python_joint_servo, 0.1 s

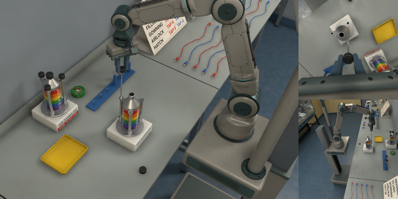R joints -12 17 6 99 -2 64 -137, 517 138 372, 0 0 -100, 42 91 -1, 25. Torso joints 615. Base. Camera -51 996 1249, 32 -63 -71, -85 -52 8
arm.servo_j([-0.216, 0.299, 0.096, 1.733, -0.035, 1.116, -2.386])
arm.gripper.move(0.025)
torso.move(0.615)
base.move(0.000, 0.000, 0.000)

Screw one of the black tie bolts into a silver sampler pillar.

arm.servo_j([-0.248, 0.301, 0.058, 1.742, -0.023, 1.104, -2.396])
arm.gripper.move(0.000)
torso.move(0.613)
